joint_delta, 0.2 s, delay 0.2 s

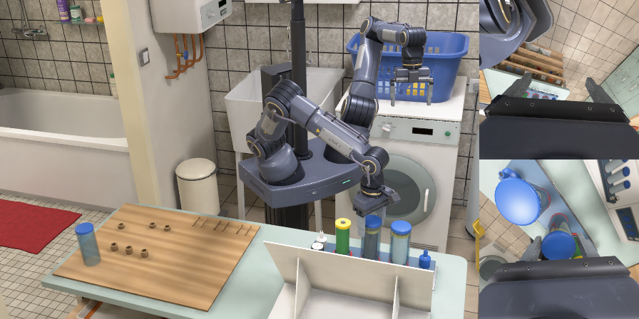R joints -7 44 9 81 -29 63 -159, 538 -122 151, 0 0 -100, 13 -99 0, 70. L joints -32 -31 -16 116 -24 89 -19, 248 281 353, 17 -11 -98, 56 83 0, 110. Torso joints 588. Base. Camera 1595 -1024 1125, -80 37 -47, 46 89 -8

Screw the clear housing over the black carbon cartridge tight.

R499498499505498493503492 B500500500
